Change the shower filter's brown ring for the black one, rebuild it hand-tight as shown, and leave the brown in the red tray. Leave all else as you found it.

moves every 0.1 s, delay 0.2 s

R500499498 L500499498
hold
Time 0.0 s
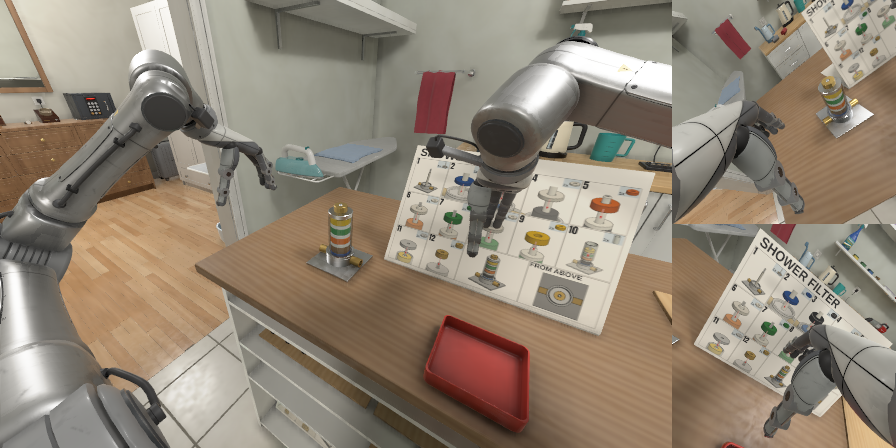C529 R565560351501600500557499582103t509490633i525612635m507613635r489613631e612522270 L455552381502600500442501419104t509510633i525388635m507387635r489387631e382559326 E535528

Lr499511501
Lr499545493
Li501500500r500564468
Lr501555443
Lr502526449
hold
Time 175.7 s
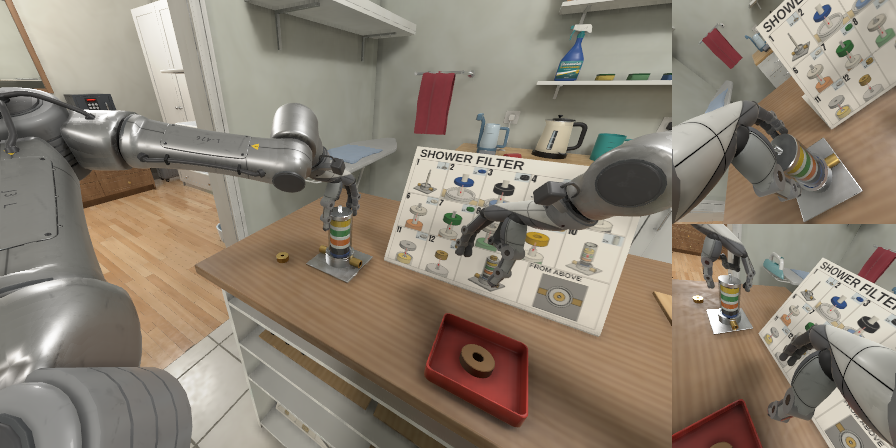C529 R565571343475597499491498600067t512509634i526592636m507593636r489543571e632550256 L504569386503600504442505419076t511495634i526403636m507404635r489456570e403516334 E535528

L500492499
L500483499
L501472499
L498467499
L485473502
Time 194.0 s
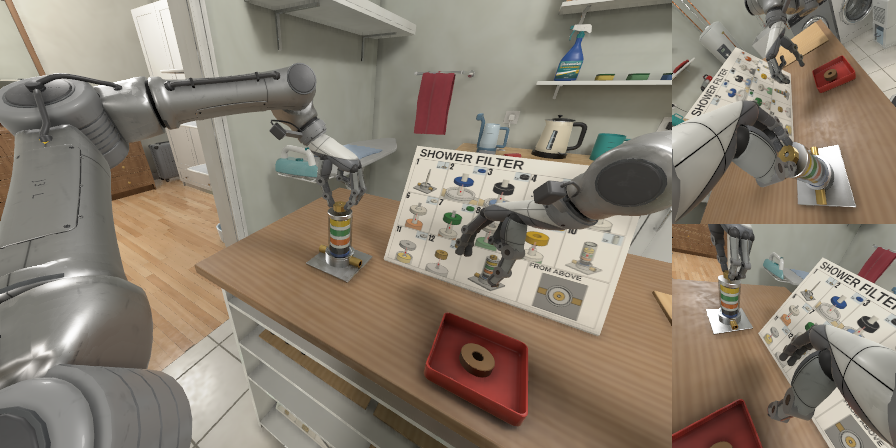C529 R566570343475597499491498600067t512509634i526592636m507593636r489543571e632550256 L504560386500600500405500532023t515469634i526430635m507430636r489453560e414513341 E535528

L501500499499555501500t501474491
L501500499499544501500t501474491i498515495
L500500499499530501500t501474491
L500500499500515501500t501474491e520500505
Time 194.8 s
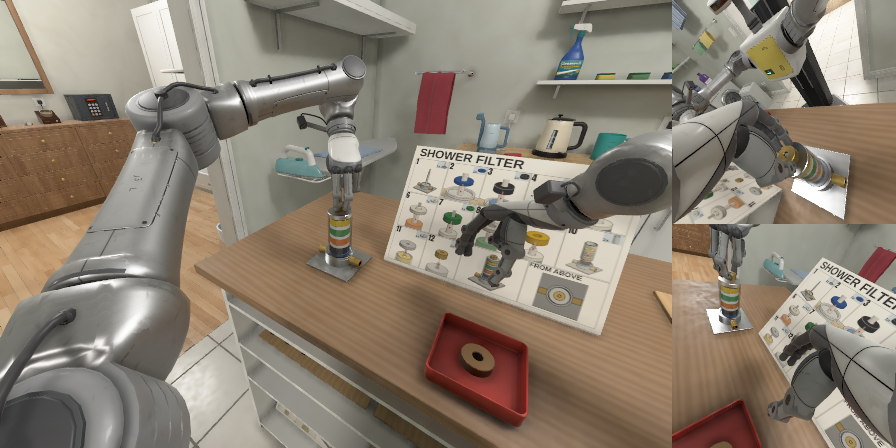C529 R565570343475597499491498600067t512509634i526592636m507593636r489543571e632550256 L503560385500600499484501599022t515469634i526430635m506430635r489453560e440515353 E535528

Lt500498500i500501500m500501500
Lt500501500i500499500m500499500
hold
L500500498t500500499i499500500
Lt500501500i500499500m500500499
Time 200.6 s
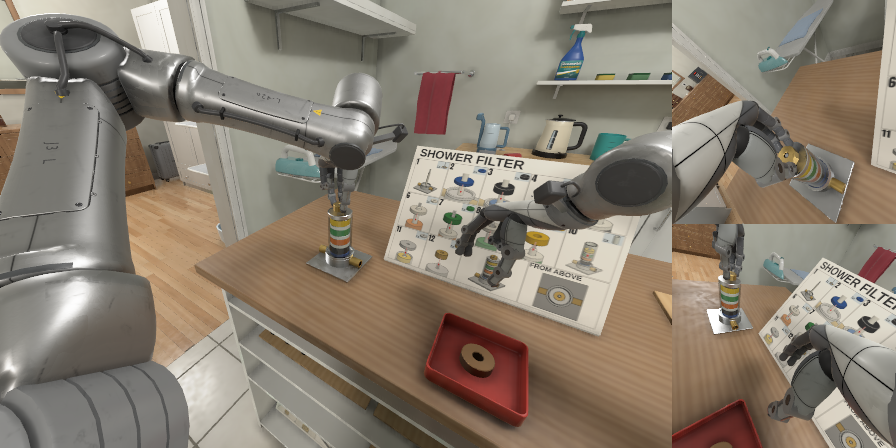C529 R565570343475597499491498600067t512509634i526592636m507593636r489543571e632550256 L504560386501600501523501403023t515470634i526432636m506430635r489455563e423500338 E535528

L499499499500558499500t502472490r500499499
L499499499500556499500t502472490
L500499499499554499500t502472490
L499500500499553499500t502472490
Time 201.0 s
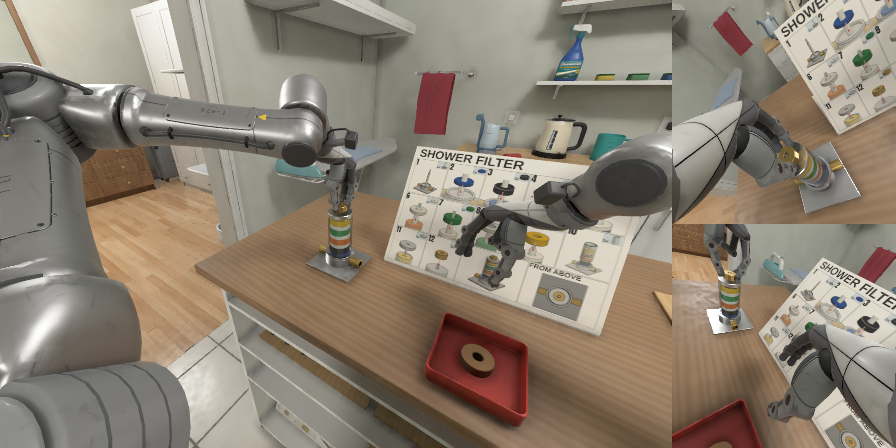C529 R566570343475597499491498600067t512509634i526592636m507593636r489543571e633550256 L504560386501600501453501412023t515470634i526432636m506431635r489454561e405511334 E535528

L499500500499552499500t502472490
L500500500499553499500t502472490
L500499500499556500500t501473490
L500499500499558500500t501473490
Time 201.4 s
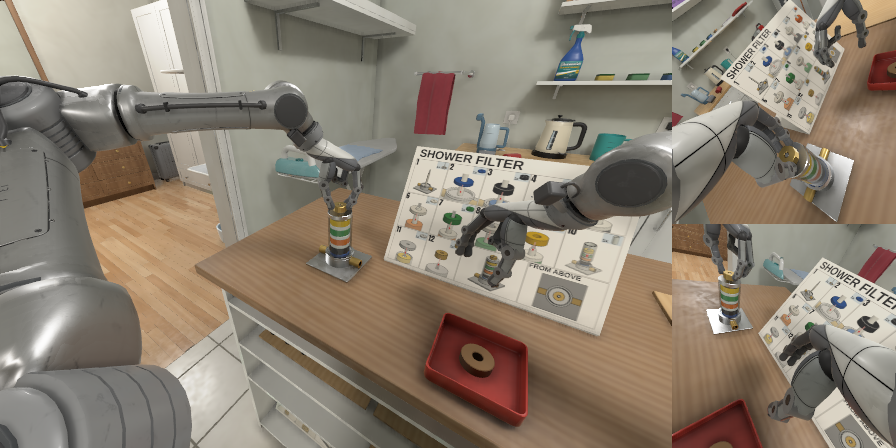C529 R566570343475597499491498600067t512509634i526592636m507593636r489543571e632550256 L504560386501600500405501469022t515470634i527432636m506431635r489454560e405513335 E535528

L501499500499558500500t501473491i497517495e552502530
L501499500499558500500t501474491
L501499499499558501500t501474491i496517494e560504526
L501500499499552502500t501474491
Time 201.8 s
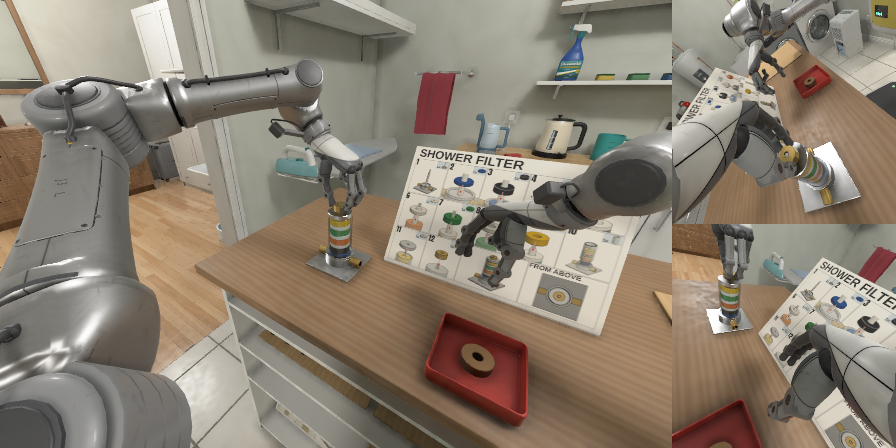C529 R565570343475597499491498600067t512509634i526592636m507593636r489543571e632550256 L504560386501600500416501554022t515469634i527431636m506430635r489454560e419514344 E535528

L501499499499542502500t501474491
L501499499499527501500t501474491
L501499499500513501500t501474491
Lt501474491
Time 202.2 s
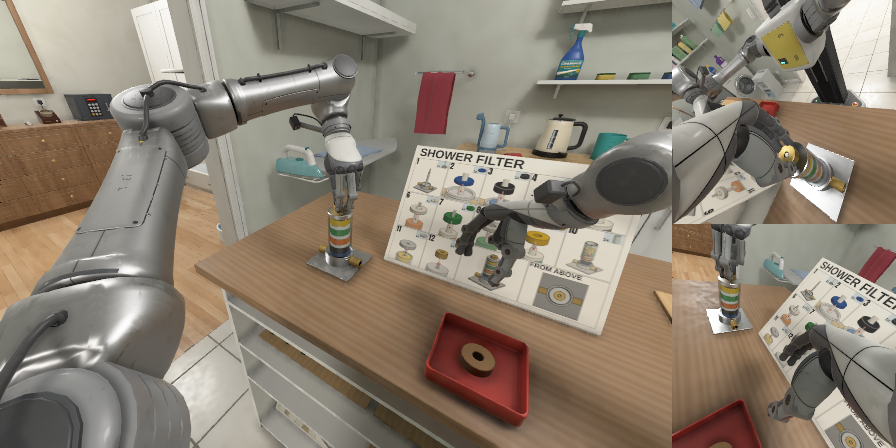C529 R565570343475597499491498600067t512509634i526592636m507593636r489543571e632550256 L504560385500600499467501594022t515469634i526431636m506430635r489454560e438515352 E535528

Lt500474491
Lt500474491
Lt500486496i498509497m500507497
Lt500501500i500501500m500501500
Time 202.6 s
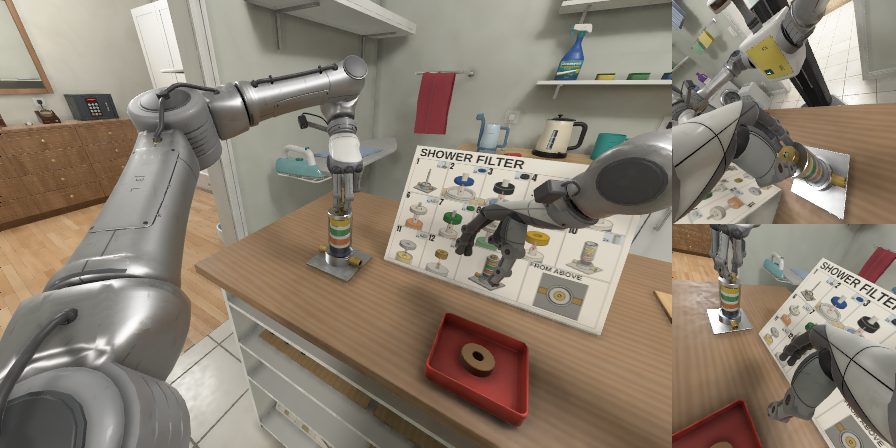C529 R565570343475597499491498600067t512509634i526592636m507593636r489543571e632550256 L504560385499600499484501599022t515469634i526431636m506430635r489454560e441516353 E535528

Li500499500m500499500
Lt500501500
Li499500500m500499500
Lt500501500i499500500
L500499498t499505500i499496500m500496500r500500501
Lt499508500i499492499m500492500r500502505
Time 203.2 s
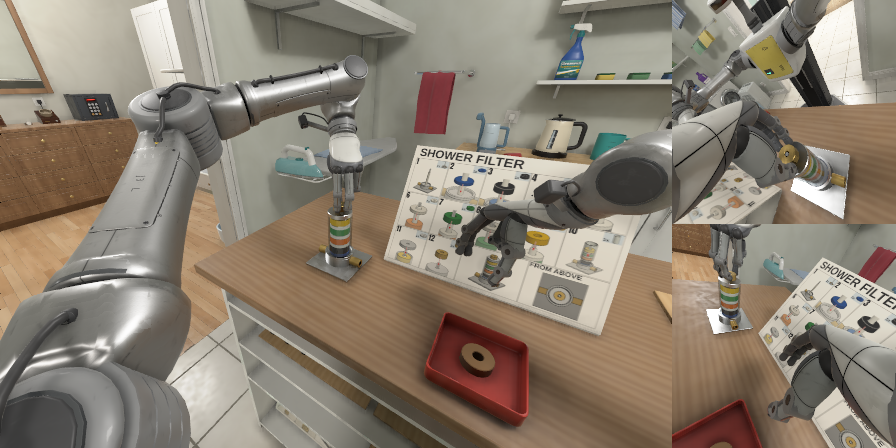C529 R565570343475597499491498600067t512509634i526592636m507593636r489543571e632550256 L504560385499600499484501599027t515471634i526428636m506428636r489454560e441516353 E535528

Lt499505500m501494499r500501506
Lt500501500i500497499m501498500r500501506
Lr500501506
Li500502500r500501505
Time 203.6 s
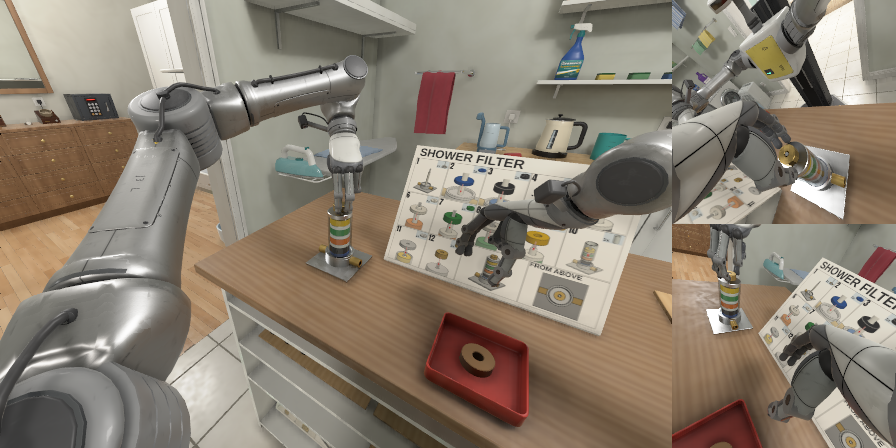C529 R565570343475597499491498600067t512509634i526592636m507593636r489543571e632550256 L504560385499600499484501599040t514477634i525421636m506421635r489455565e441516353 E535528

Li500501500
hold
L500499498500494500500e500497499
L500499498500483500500
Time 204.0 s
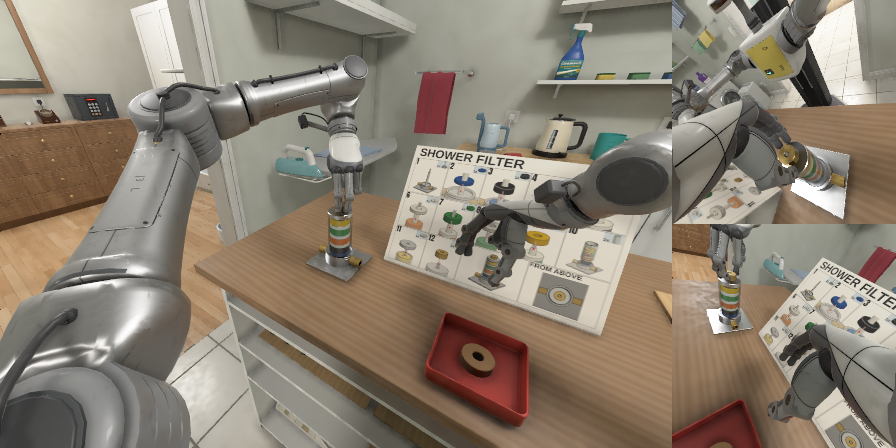C529 R565570343475597499491498600067t512509634i526592636m507593636r489543571e632550256 L504560385499600499484501599038t514476634i525422635m507422636r489456571e441516353 E535528

L500499499500468500500
L499499499500454500500e463497488
L499499499500445500500
L499498498501442499500
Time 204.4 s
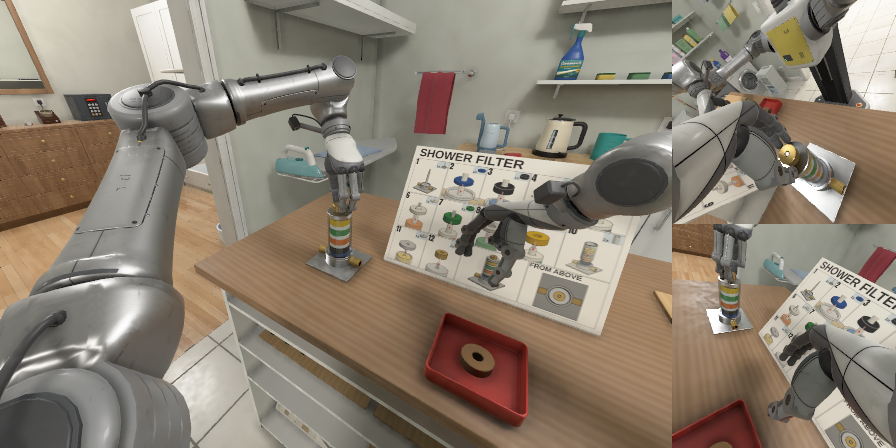C529 R565570343475597499491498600067t512509634i526592636m507593636r489543571e632550256 L504560385499600498454501589038t514476634i525422635m507422636r489456571e436515351 E535528

L500498498501442499500e452497473
L500498498501442498500
L500498498501443498500
L500498498501445499500
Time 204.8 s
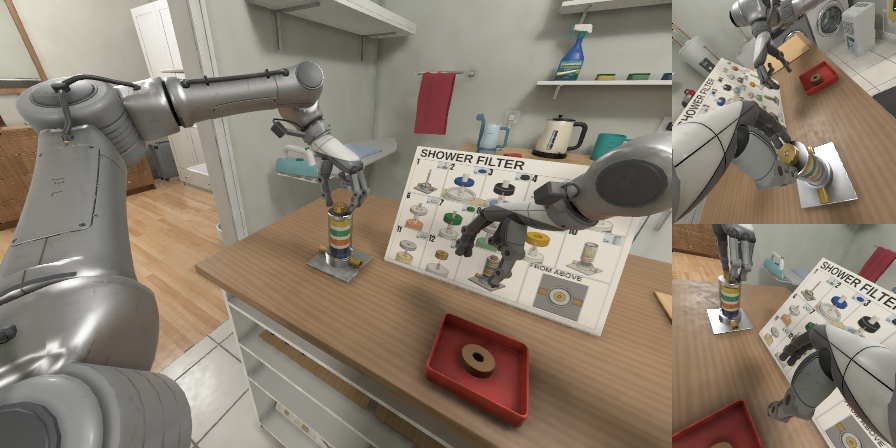C529 R565570343475597499491498600067t512509634i526592636m507593636r489543571e633550256 L504561386499600498404500528038t514476634i525422635m507422636r489456571e417513342 E535528

L501498497501446499500
L501499497501447499500e490498491
L501499497502447499500
L501498498502445499500
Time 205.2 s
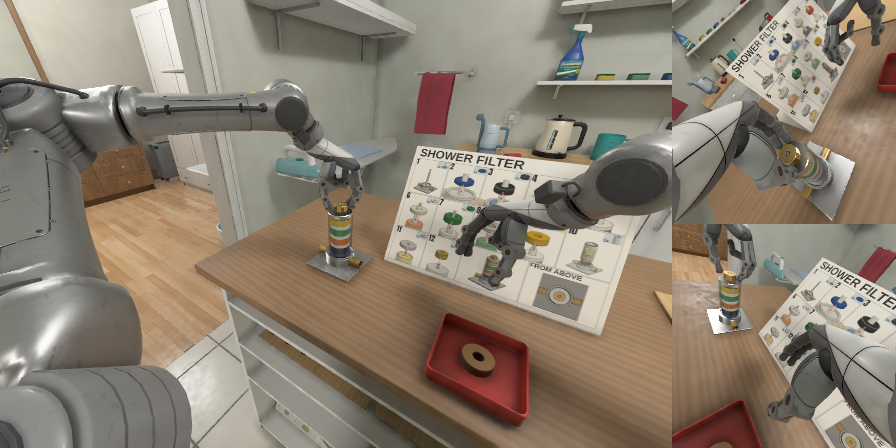C529 R566570343475597499491498600067t512509634i526592636m507593636r489543571e633550256 L504560386501600498412500453038t514476634i525422635m507422636r489456571e404514334 E535528

L501499498502443500500
L501499499501442500500e538476513
L501499499501442501500
L501497499501442501500
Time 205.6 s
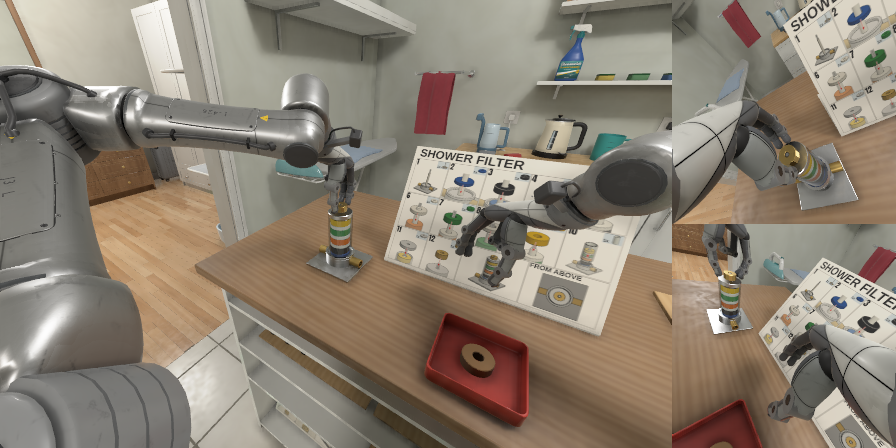C529 R566570343475597499491498600067t512509634i526592636m507593636r489543571e633550256 L504560386502600499461500408038t514476634i525422635m507422636r489456571e407511335 E535528

L501498498501441502500e561473511
L500498498500441502500
L501498498500444502500e560480506
L501499498500455502500
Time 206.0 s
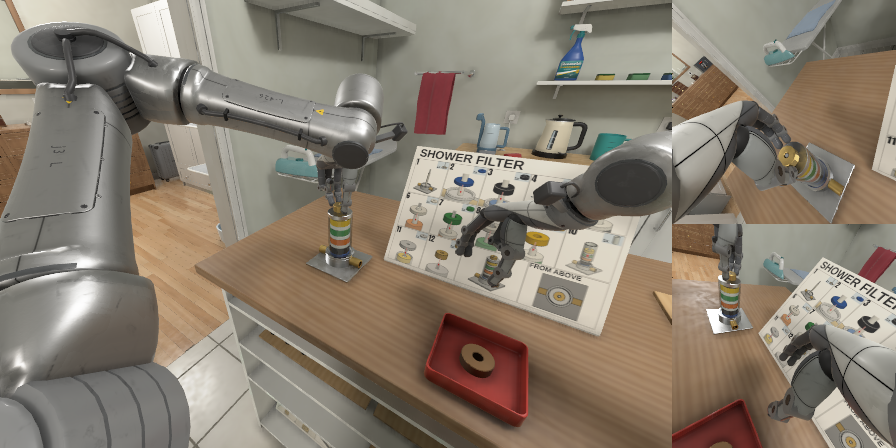C529 R565570343475597499491498600067t512509634i526592636m507593636r489543571e632550256 L503560386502600501550500413038t514476634i525422635m507422636r489456571e426500339 E535528

L500499498501467502500
L499499498500482502500
hold
hold
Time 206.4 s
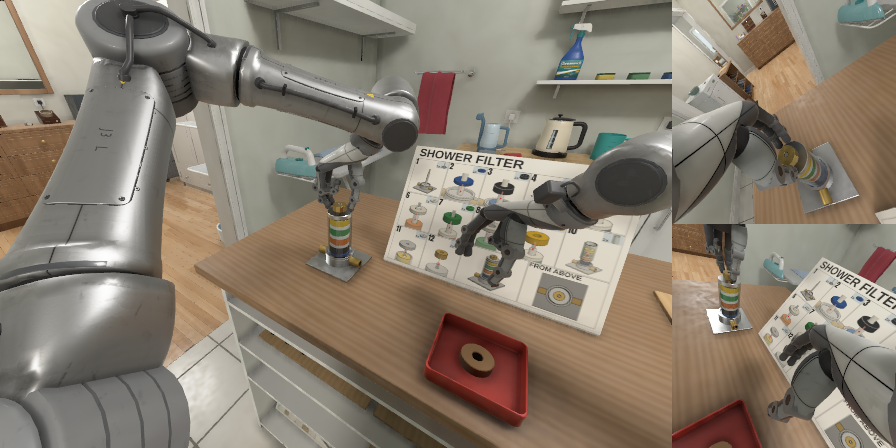C529 R565570343475597499491498600067t512509634i526592636m507593636r489543571e632550256 L503560386500600502589501455038t514476634i525422635m507422636r489456571e443494341 E535528

hold
Lt500499500i500502500m500503500
Lt501496500i500504500m500506500
Li500504500
Lt501496500i500505500m500506499
